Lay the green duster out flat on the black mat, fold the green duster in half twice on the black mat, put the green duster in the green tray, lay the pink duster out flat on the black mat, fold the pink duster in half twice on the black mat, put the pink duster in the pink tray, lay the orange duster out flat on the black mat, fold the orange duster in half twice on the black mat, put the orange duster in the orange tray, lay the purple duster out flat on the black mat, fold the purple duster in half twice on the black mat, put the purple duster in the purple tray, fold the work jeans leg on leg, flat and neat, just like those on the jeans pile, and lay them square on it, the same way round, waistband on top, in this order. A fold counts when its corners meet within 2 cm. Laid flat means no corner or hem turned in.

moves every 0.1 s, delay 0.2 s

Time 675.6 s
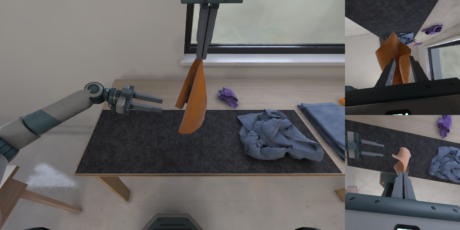C549 R521551348500600500600500504002e597488312 L488612360597526501499500600044e366596295 E500549

hold
L505496498500501500482
L510493496500502500500
L516489495500503500500
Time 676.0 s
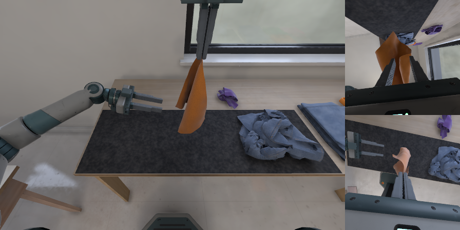C549 R521551348500600500600500504002e597488312 L488611360597526501499500600027e366596296 E500549

L521488493500504500500
L525489493500505500500
L527491493
L529494494500503500500
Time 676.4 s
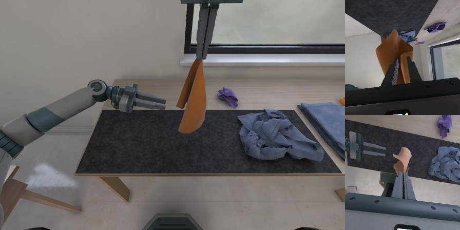C549 R521551348500600500600500504002e597488312 L494608358597526497503500600026e369596299 E500549

L530497494e517501516
L529501495
L527504496
L522504498
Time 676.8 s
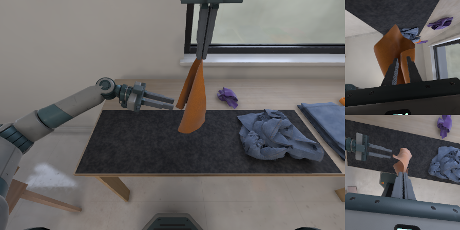C549 R521551348500600500600500504002e597488312 L503607357596526495506500600026e374596304 E500549

L517504498
hold
L505501499
hold
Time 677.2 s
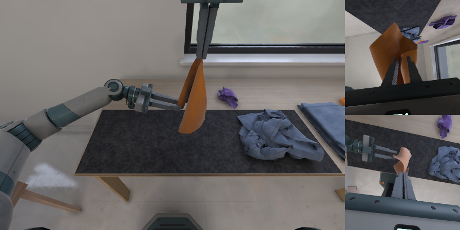C549 R521551348500600500600500504002e597488312 L508609356596526495506500600026e378597306 E500549

hold
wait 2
L501499499501500500474
L502499499
hold
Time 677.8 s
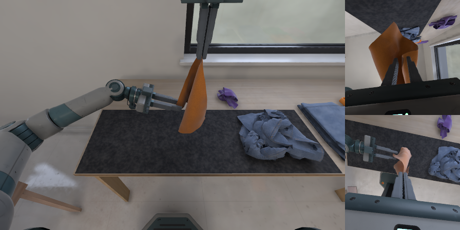C549 R521551348500600500600500504002e597488312 L509609356596526495505500600025e378597307 E500549

L501499499500500500500
hold
hold
hold
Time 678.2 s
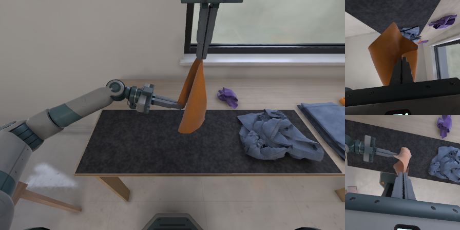C549 R521551348500600500600500504002e597488312 L509609356596526495505500600002e378597307 E500549

hold
hold
hold
R503500502501496500500 L495498501500500504500
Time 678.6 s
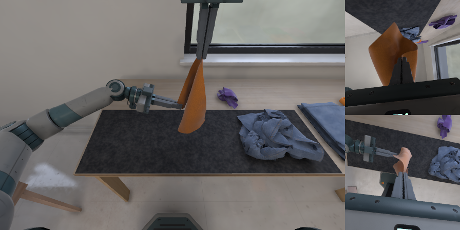C549 R521551348500600500600500504002e597488312 L509609357597526495505500600002e378597307 E500549

R505501504501491501500 L489497504500500508500
R508502508501485501500 L481495507501500512500e490467510
R510503510502481502500 L475494509501499516500
R511505512502479502500 L471491511501499518500
R511505512502478502500 L470490511501499519500
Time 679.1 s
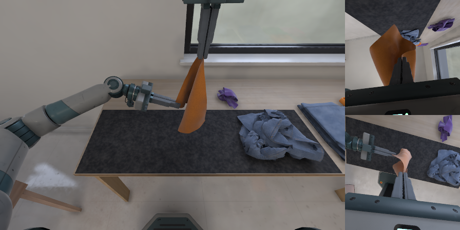C549 R522551350499600501599501515002e599490313 L505608358594533495505500600002e375589309 E500549

R511507513502477502500e511516506 L470488511500499519500
R511508514502477502500 L471486511500499520500
R510509514502476502500 L471485511501499520500
R509510514503477502500 L472485511501499520500
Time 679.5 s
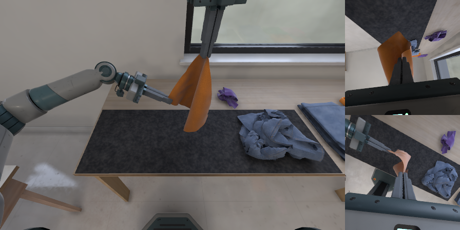C549 R525553355496600503593503538002e603495314 L496605362586551496504501600002e372575311 E500549

R508511514503477502500 L473485510501499520500
R508512514503477502500 L474484509501499520500
R507512514502476502500 L476483509501499520500
R507513513502476502500 L477481510501499519500
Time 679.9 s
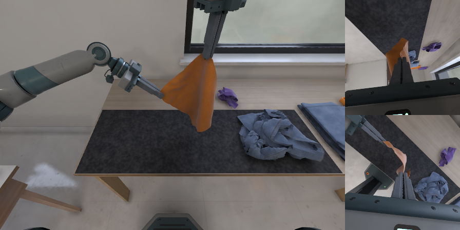C549 R528557360493600504580503560002e606501316 L487601365573568497503501600002e372563314 E500549

R506514513502477502500 L478481510500499519500
R505515514502477502500 L478479510500499519500e517461513
R502516514502477502500 L478479509500499520500
R500516514502477503500 L478479509501499520500
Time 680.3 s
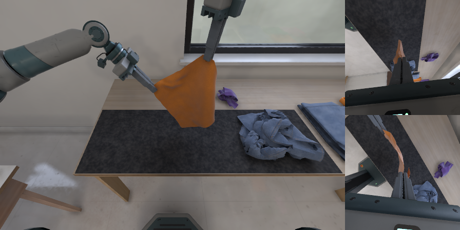C549 R530561364490599503562504579002e608507319 L479595368558582498502501600002e376552318 E500549

R498516515502477503500 L479478509501499520500
R498516516503477503500 L481477509501499520500
R498518515503477502500 L483476508501499520500
R498519515503477502500e495518510 L485475508501499520500
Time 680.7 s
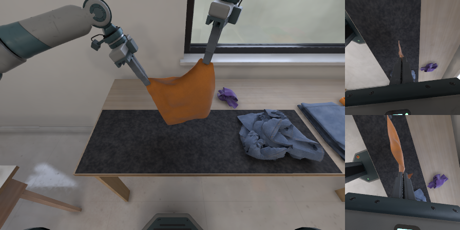C549 R529566370486599502540503592002e609513322 L472589372539592499501501600002e381540321 E500549

R497520515502476502500 L485475508501499520500
R496519515502477502500 L486476508501499519500
R495516512502481502500 L489479507501499516500
R495512509502486501500 L493484505500499512500e523479506
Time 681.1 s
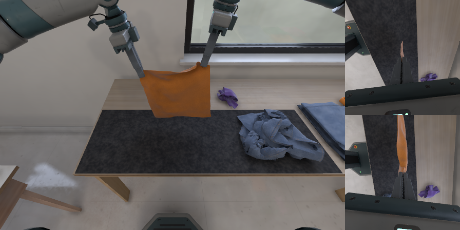C549 R528573375484599501515502599002e607519324 L467581375519598500500500600002e390530324 E500549

R497507504502491501500 L496489503
R498503501501495500500 L498494500500500504500
hold
R500500499
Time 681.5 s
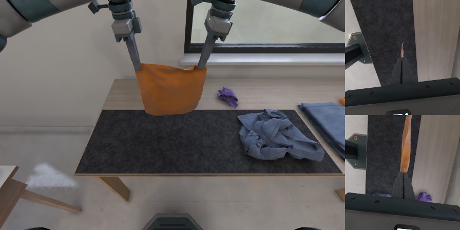C549 R527576378482598500500500600002e606522326 L465577376506600500499500600002e395524325 E500549

hold
hold
hold
hold
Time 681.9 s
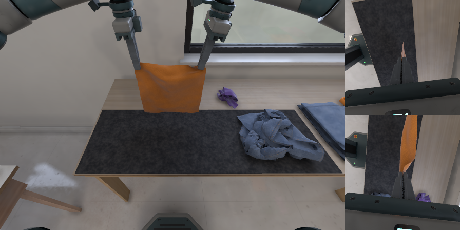C549 R527577378482598500499500600002e606522326 L465576377505600500499500600002e395524325 E500549

hold
hold
L499499498
hold
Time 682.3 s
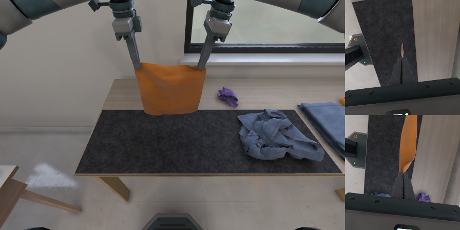C549 R527577378482598500499500600002e606522326 L465576377505600500499500600002e395524325 E500549

hold
hold
hold
hold
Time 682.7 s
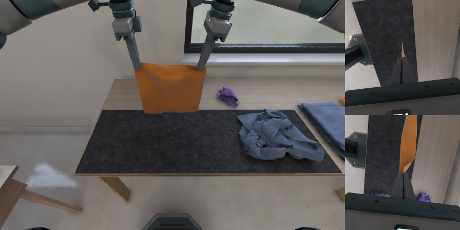C549 R527577378482598500499500600002e606522326 L465576376505600500499500600002e395524325 E500549

hold
hold
hold
hold
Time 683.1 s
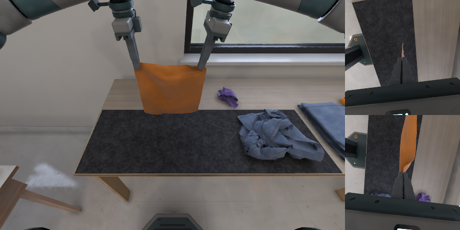C549 R527577378482598500499500600002e606522326 L465576376505600500499500600002e395524325 E500549

hold
hold
hold
hold
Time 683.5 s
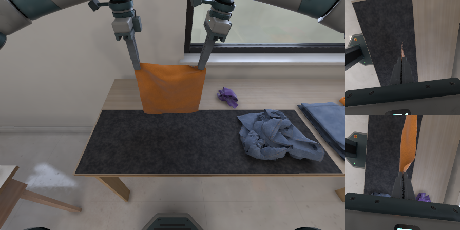C549 R527577378482598500499500600002e606522326 L465576376505600500499500600002e395524325 E500549

hold
R500498505500500501500 L500500505
R500498512500500503500 L499501512
R501500521500500504500 L499501521
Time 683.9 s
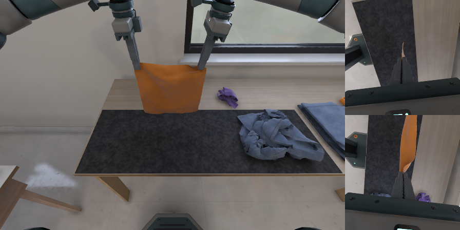C549 R527577378482598500499500600002e606522326 L465576376505600500499500600002e395524325 E500549

R502502528500500506500 L498501528
R502504531500500507500 L498502531
R502505532501500508500 L499504532
R502508531501500508500 L499507530
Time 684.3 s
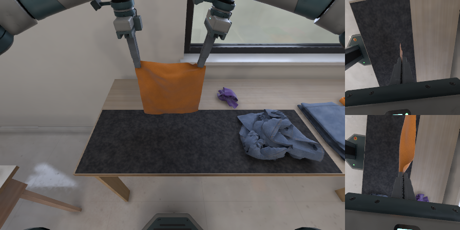C549 R527577385478597499499501600002e604525328 L464577383505600499499501600002e399525328 E500549

R502510531501500509500 L498510529
R500514528501500510500 L498515527
R499517524501500511500 L498519524e517510508
R498522517501500510500 L499524517
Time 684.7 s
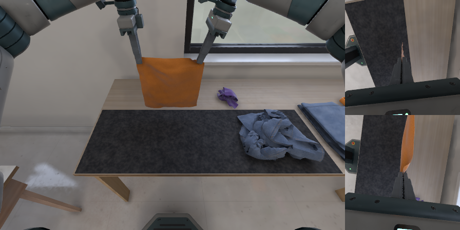C549 R527580395469595499499501600002e602531330 L464579393505600499499501600002e405527331 E500549

R499526510501500508500 L499527510
R499530502 L500530502
R499532497501499503500 L500530496502500500500
R499530490501499501500 L499530488
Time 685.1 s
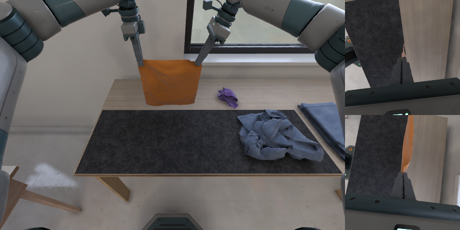C549 R527588401459591499499500600002e604538330 L463588399505600499499501600002e407532332 E500549

R499528484502498499500 L499528482502500500500
R500525478503497498500e514510494 L499526478502500499500
R501523474503496498500 L499525476502499499500e481512494
R500522473503495497500 L499523474503499500500
